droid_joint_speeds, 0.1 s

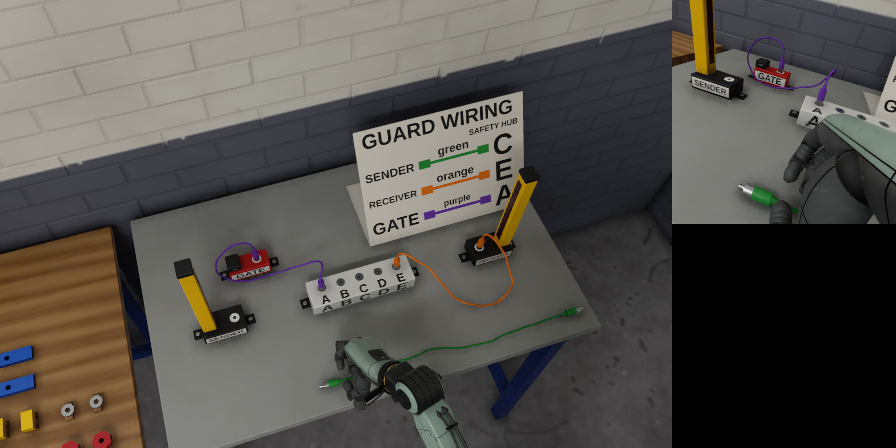R joints 34 0 117 10 -74 21, 539 -220 21, 29 25 -92, 69 -73 1, 12, tips 22 34 128, 24 79 131, 8 52 90, -13 48 80. Torso joints 650. Base. Camera 343 185 1376, 24 -47 -85, -89 -45 -1

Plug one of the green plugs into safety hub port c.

[-0.13, 0.00, -0.13, -0.09, 0.15, 0.10, 0.90, 0.000, 0.000, 0.000, 0.000, 0.000, 0.000, 0.000, 0.000, 0.000, 0.000, 0.000, 0.000, 0.000, 0.000, 0.000, 0.00]
